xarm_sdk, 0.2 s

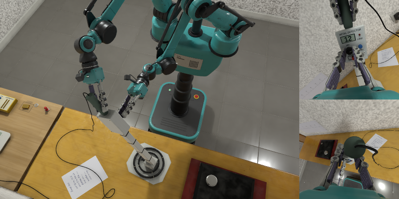R 696 -273 1328, 61 39 -69, -1 -87 -50, 30. L 657 -200 1247, 99 -17 0, -14 -84 -53, 21. Camera 1074 62 2173, -48 -16 -86, -30 95 0
right.set_servo_cartesian([696.5, -273.2, 1327.6, -144.3, -31.4, -21.3])
right.set_gripper_position(220)
left.set_servo_cartesian([656.8, -200.1, 1246.7, -89.9, -58.3, -99.7])
left.set_gripper_position(156)

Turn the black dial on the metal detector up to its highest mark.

right.set_servo_cartesian([696.3, -273.3, 1327.6, -144.7, -31.5, -21.2])
right.set_gripper_position(163)
left.set_servo_cartesian([656.6, -201.5, 1244.8, -90.0, -26.9, -99.6])
left.set_gripper_position(129)
